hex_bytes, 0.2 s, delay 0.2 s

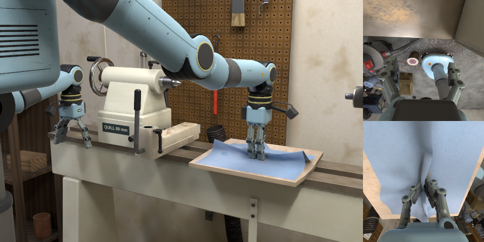R 211 361 1159, 0 100 -1, -51 -1 -86, 3. L -351 388 1362, 0 100 0, 86 0 -51, 104. Camera 1297, 0 22 98, 100 0 0

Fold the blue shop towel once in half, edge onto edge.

8038007CD800800800FFF800800800800800800000
